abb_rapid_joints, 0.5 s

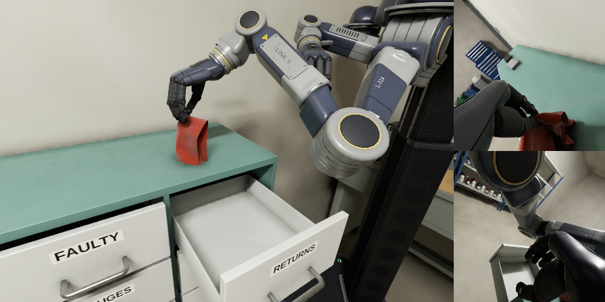R joints -102 81 77 115 -27 -114 -86, 241 176 1173, -5 34 -94, -12 93 34, 41, tips 15 19 124, 21 75 125, 4 75 125, -13 75 122, -28 77 109. L joints 54 61 -62 106 21 -96 52, 545 332 1132, 18 10 -98, -84 -49 -21, 0, tips 16 -42 125, 23 -55 127, 1 -50 126, -13 -47 121, -28 -49 109. Torso joints 676. Camera 327 814 1285, 20 -88 -42, -97 -24 3
T_ROB_R: MoveAbsJ [-102.2,81.5,76.8,114.8,-27.1,-113.8,-86.3], vmax, fine, tool0;
T_ROB_R: g_MoveTo 41.4;
T_ROB_R: Set_thumb [14.7,18.7,124.0];
T_ROB_R: Set_index [21.2,74.9,125.0];
T_ROB_R: Set_middle [4.0,75.2,125.3];
T_ROB_R: Set_ring [-12.7,75.4,121.9];
T_ROB_R: Set_little [-27.6,77.4,108.9];
T_ROB_L: MoveAbsJ [54.3,61.2,-61.5,106.4,21.1,-96.3,51.8], vmax, fine, tool0;
T_ROB_L: g_MoveTo 0.0;
T_ROB_L: Set_thumb [15.5,-41.8,125.1];
T_ROB_L: Set_index [22.7,-54.7,126.8];
T_ROB_L: Set_middle [1.5,-49.9,125.7];
T_ROB_L: Set_ring [-12.5,-46.7,121.2];
T_ROB_L: Set_little [-27.9,-48.7,108.8];
Set_torso [676.4];

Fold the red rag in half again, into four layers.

T_ROB_R: g_MoveTo 41.1;
T_ROB_R: Set_thumb [14.8,19.2,124.2];
T_ROB_R: Set_index [21.2,74.3,125.0];
T_ROB_R: Set_middle [4.0,74.4,125.3];
T_ROB_R: Set_ring [-12.6,74.8,121.8];
T_ROB_R: Set_little [-27.7,77.0,109.0];
T_ROB_L: MoveAbsJ [53.8,61.2,-61.0,89.6,25.8,-85.2,45.1], vmax, fine, tool0;
T_ROB_L: Set_thumb [19.7,-78.5,105.0];
T_ROB_L: Set_index [19.4,-32.4,116.3];
T_ROB_L: Set_middle [4.5,-39.8,120.0];
T_ROB_L: Set_ring [-12.5,-47.5,121.6];
T_ROB_L: Set_little [-27.8,-49.1,108.8];
